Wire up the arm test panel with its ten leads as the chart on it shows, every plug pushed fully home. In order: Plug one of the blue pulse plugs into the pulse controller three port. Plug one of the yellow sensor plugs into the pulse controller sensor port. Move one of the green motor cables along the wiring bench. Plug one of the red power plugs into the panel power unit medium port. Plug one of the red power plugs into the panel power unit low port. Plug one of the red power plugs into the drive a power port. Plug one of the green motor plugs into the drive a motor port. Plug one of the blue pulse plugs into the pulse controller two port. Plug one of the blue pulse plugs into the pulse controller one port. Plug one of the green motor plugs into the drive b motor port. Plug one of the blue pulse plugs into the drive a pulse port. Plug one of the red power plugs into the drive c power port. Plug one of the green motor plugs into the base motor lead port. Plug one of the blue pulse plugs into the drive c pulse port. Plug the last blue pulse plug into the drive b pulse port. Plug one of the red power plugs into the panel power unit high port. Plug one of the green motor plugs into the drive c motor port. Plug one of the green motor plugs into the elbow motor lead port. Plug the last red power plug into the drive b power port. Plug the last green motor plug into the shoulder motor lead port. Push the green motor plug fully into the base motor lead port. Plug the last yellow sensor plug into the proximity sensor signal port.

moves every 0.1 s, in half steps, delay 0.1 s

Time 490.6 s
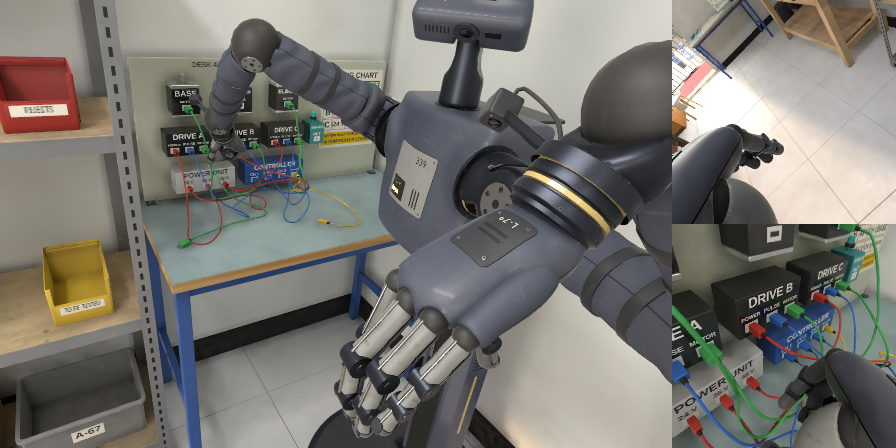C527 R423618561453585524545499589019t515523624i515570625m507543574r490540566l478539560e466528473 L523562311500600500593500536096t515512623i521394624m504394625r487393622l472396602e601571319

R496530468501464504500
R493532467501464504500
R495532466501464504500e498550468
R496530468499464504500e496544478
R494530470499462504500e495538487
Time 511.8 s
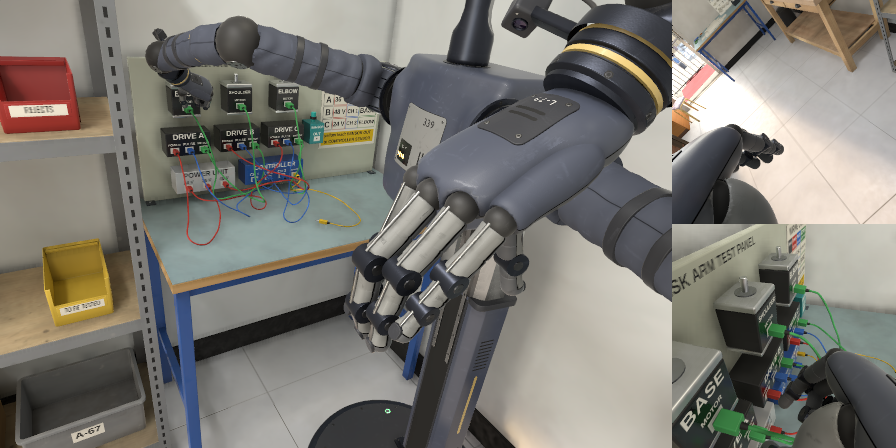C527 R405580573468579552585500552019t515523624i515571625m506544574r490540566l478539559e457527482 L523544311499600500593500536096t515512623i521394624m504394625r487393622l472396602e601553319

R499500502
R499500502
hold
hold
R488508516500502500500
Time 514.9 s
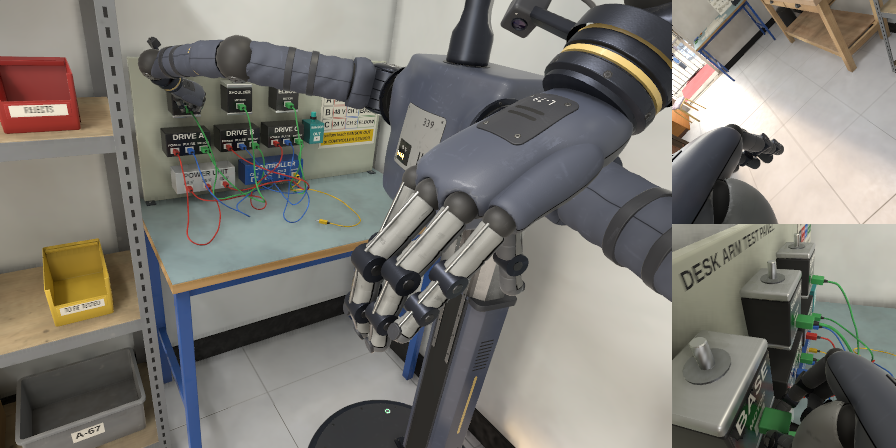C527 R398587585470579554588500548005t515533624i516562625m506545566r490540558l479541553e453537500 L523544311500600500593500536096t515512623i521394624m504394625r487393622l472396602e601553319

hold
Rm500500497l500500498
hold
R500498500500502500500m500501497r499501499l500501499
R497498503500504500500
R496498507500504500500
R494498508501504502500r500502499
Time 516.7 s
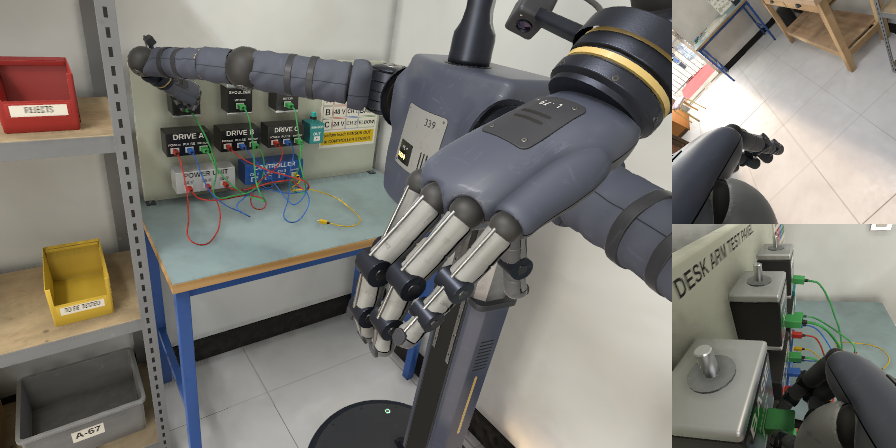C527 R396586586479579557594500535004t511536622i515564626m506546562r490543556l478542551e454544515 L523544311499600500593500536096t515512623i521394624m504394625r487393622l472396602e601553319

R503504495t501500500i500499500
R503504495t500499500i500502500
R503500495t499498500i500503500
R513490486500494500500t499498500i500504500
R525478475500488500500t500491500i500507499m500500502r500499502l500499501
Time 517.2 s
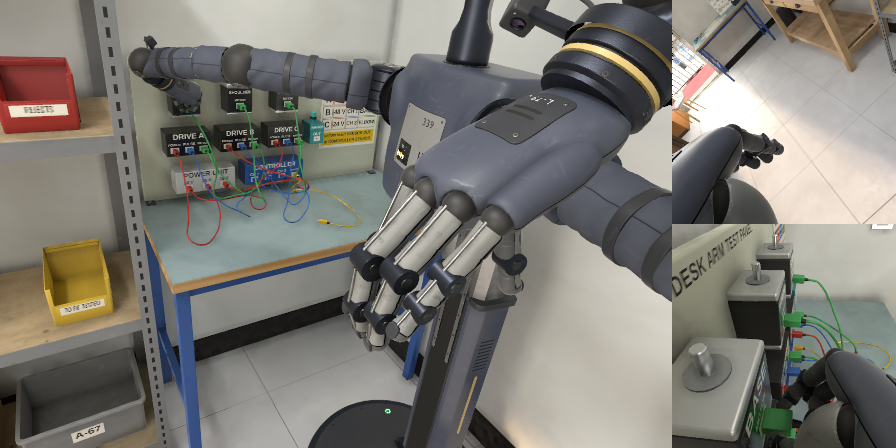C527 R397586585478579557593500536009t511532623i515567626m506546562r490543556l478542551e453540506 L523544311500600500593500536096t515512623i521394624m504394625r487393622l472396602e601553319

R538468465500482500500t502490501i500504500m500498507r500497503l500500503
R553466457500478500500t504492501i500502500m500498508r500499505l500499504e523430389
R564472452502480499500t503497501m500498508r500499503e534432392
R580484457502486499500m500500502r500501505l501497504e540438407
R591498468499490498500m500500502r500499505l501498503e542434431
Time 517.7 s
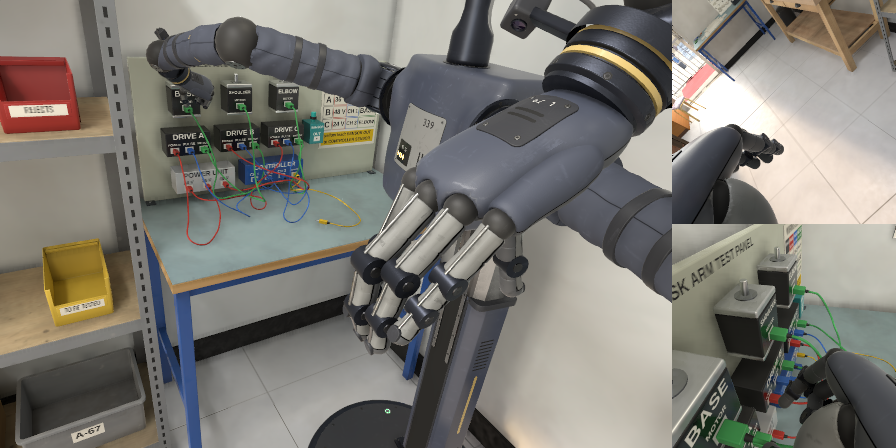C527 R409579574467578553585501552020t514522624i515572626m506543571r490541561l478541555e460522478 L523544311500600500593500536096t515512623i521394624m504394625r487393622l472396602e601553319

R597510483499492498500m500500502r500499505l501499503e541430460
R598518495500492500500m500500502e537432482
R598522503500492500500m500500502l500500502e532440498
R595522506499492498500m500501502l500500501e528448505
R586522505499494498500e520462507
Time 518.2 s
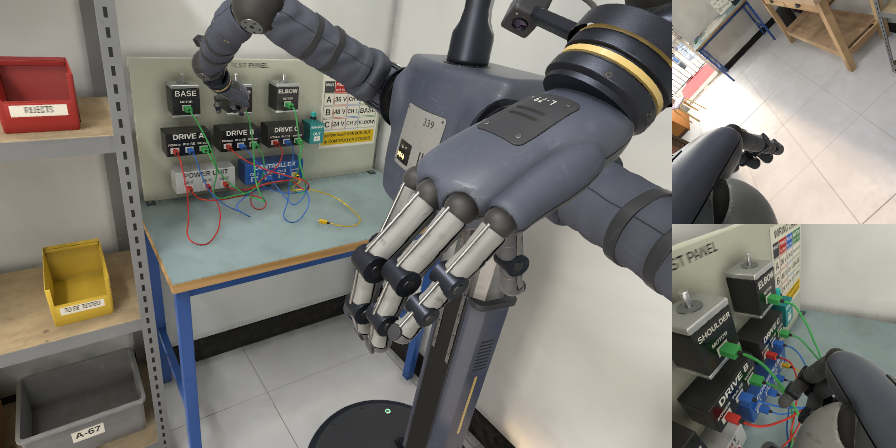C527 R435583571463578550580501559020t515522624i515572626m506543573r490540566l479539559e470505473 L523544311500600500593500536096t515512623i521394624m504394625r487393622l472396602e601553319

R567518503500496500500e514474505
R536510503500498500500
hold
R500500500499500498500
hold
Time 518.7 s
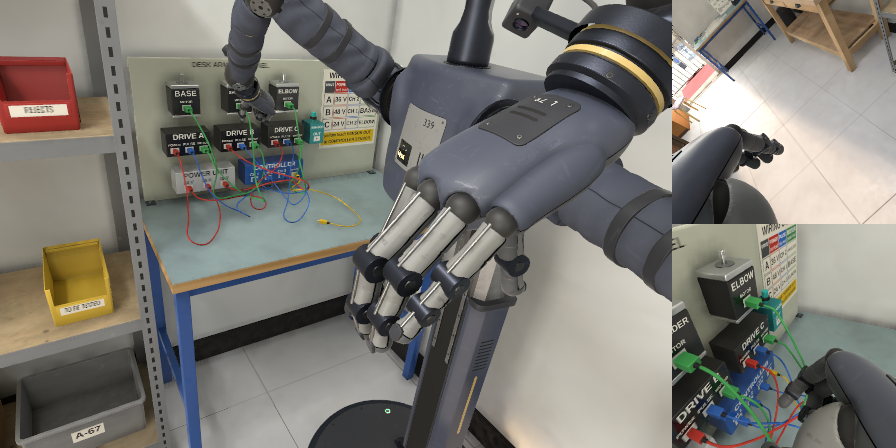C527 R447586572461579548578500562020t515522624i515572626m506544574r490540566l479539560e471502474 L523544311500600500593500536096t515512623i521394624m504394625r487393622l472396602e601553319

R506506500500498500500t501501500i500498499
R525522500500494500500t501511498i501487497m500500499r500500499l500500499e496508499
R545542499502490499500t500504500i500496500m500499500r500501500l501500500e488522493
R558562493501484502500t501513497i501488497m500500499r500500499l500500499
R566572491501482502500t499497501i499504501
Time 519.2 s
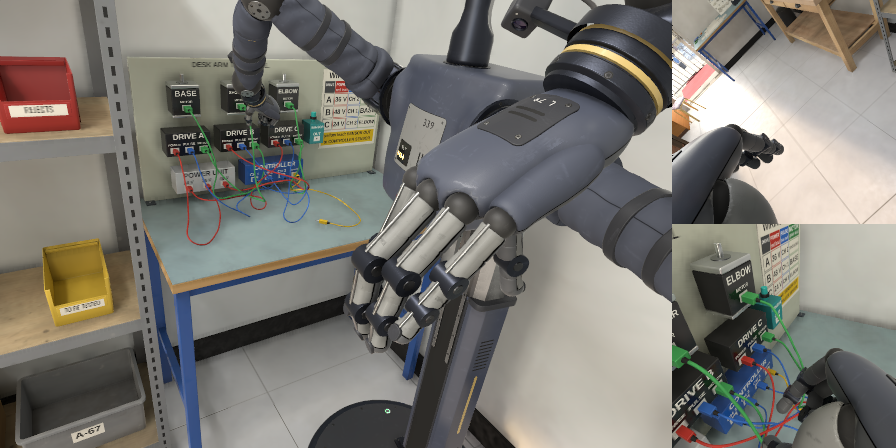C527 R453592572459578546575500567010t515529624i516565625m506543574r490540566l479539559e469508471 L523544311499600500593500536096t515512623i521394624m504394625r487393622l472396602e601553319

R569576495501480502500t500497501m500501500r500500501l500500501
R570578498501480502500m500500501r500500501e466620480
R571578496501480502500e471616499
R573578495502480501500e475616517
R576582497501480502500e477618533 Le500498500
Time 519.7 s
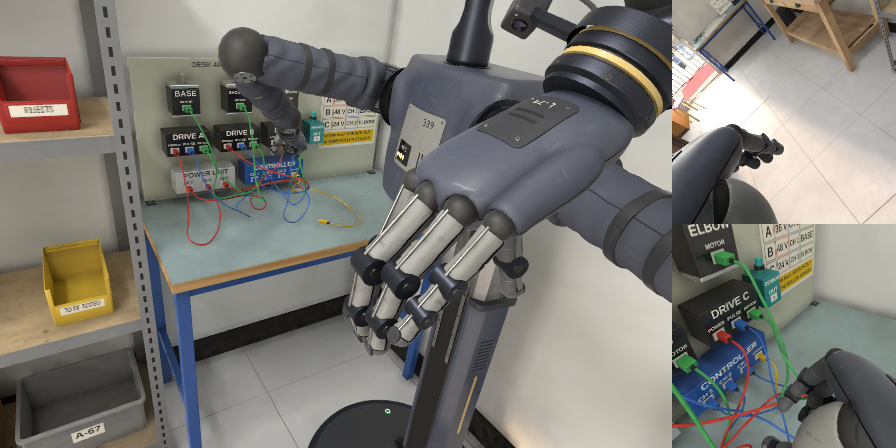C527 R472613570449577538561501579013t515527624i515567625m506544574r490540566l479539560e460540467 L523544311500600500593500536096t515512623i521394624m504394625r487393622l472396602e601553319

R578582496501480502500e482622548
R577580494501480502500e500638541 L500500500
R573578494501480502500e526652528
R571578494501478502500e550658508
R569578496501480502500e591666476
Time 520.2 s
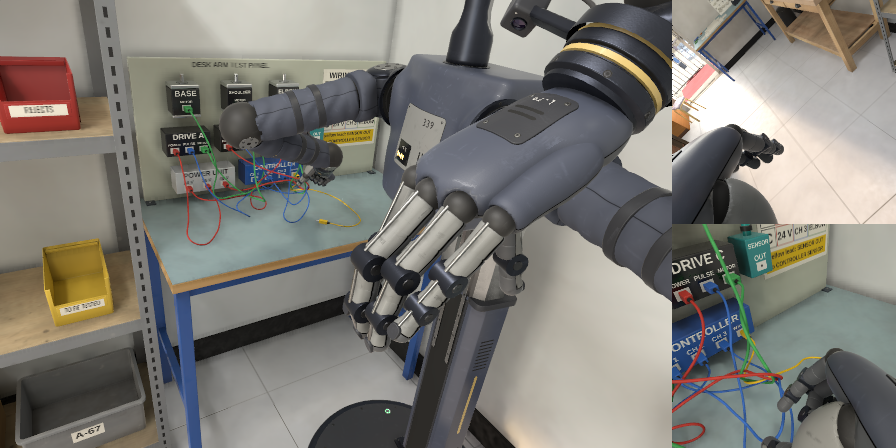C527 R492635568442576529545500589014t515527624i515567625m506544574r490540566l479539560e464578475 L523544311500600500593500536096t515512623i521394624m504394625r487393622l472396602e601553319

R567576495501482502500e625656455
R564570494501482502500e628624459
R554556494500486500500e606584477
R541540498500490500500e574552489
R521520501e536524497
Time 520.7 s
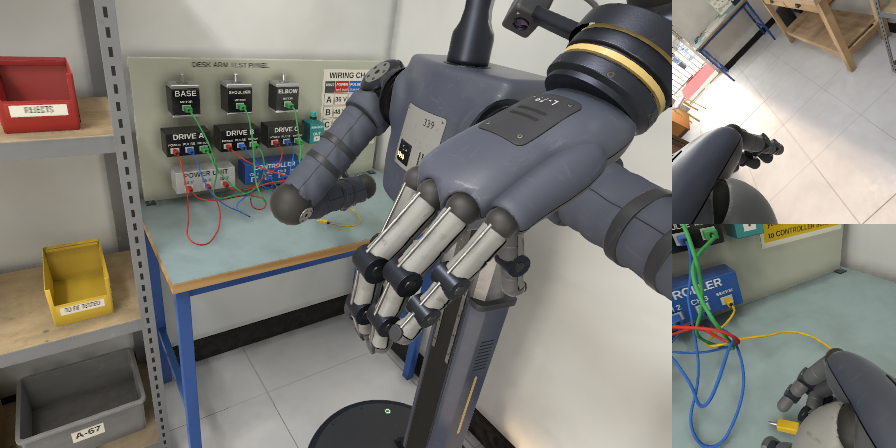C527 R508653567437575520530500595014t515527624i515567625m506544574r490540566l479539560e492608468 L523544311500600500593500536096t515512623i521394624m504394625r487393622l472396602e601553319

Re510506499
hold
hold
R494518516e489504521
R490536532e482510542
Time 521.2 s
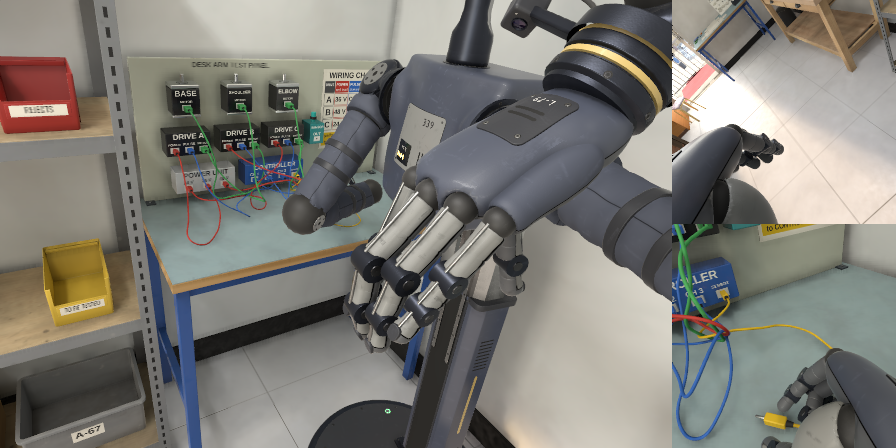C527 R509655567436575519529500596014t515527624i515567625m506544574r490540566l479539560e493609469 L523544311500600500593500536096t515512623i521394624m504394625r487393622l472396602e601553319

R490546534500498500500e487512545
R491548527e494512534
R494540518e501508520
R498528509
R501514502
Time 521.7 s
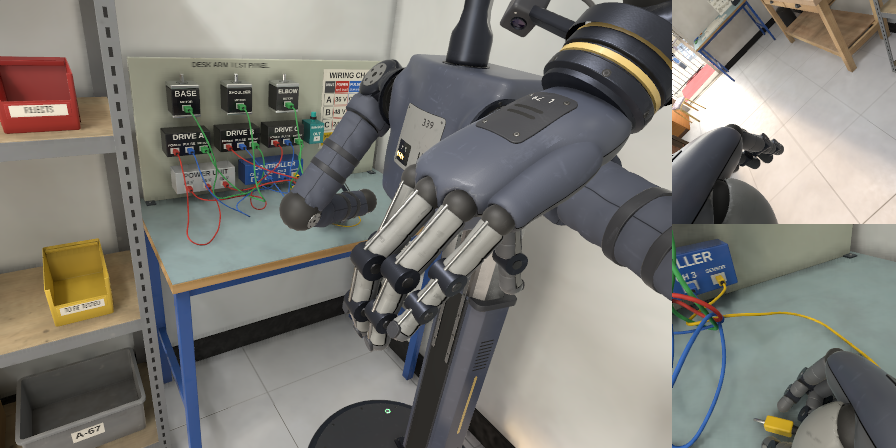C527 R507666574436575518528500596014t516527624i515567625m506544574r490540566l479539560e492612477 L523544311500600500593500536096t515512623i521394624m504394625r487393622l472396602e601553319

hold
Rt497500500
hold
Rt497505500i499498501
R498508499t498505500i500497501
